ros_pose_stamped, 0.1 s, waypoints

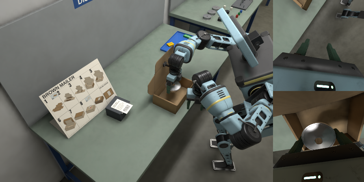R 557 83 121, 0 0 -100, -46 -89 0, 98. L 441 300 190, -1 0 -100, -100 2 1, 60. Base. Camera 641 1089 1102, 10 -69 -72, -99 -13 -2
right_pose: {position: {x: 0.5566, y: 0.0826, z: 0.1214}, orientation: {x: -0.972, y: 0.235, z: 0.000, w: 0.000}}
right_gripper: {position: 0.0976}
left_pose: {position: {x: 0.4406, y: 0.2997, z: 0.1904}, orientation: {x: 0.700, y: -0.714, z: -0.004, w: 0.003}}
left_gripper: {position: 0.0597}
base: {forward: 0.0000, left: 0.0000, turn_left: 0.000}

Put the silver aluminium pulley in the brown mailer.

right_pose: {position: {x: 0.5575, y: 0.0823, z: 0.0507}, orientation: {x: -0.972, y: 0.235, z: -0.001, w: 0.003}}
right_gripper: {position: 0.0876}
left_pose: {position: {x: 0.4409, y: 0.2995, z: 0.1902}, orientation: {x: 0.700, y: -0.714, z: -0.004, w: 0.003}}
base: {forward: 0.0000, left: -0.0003, turn_left: -0.001}
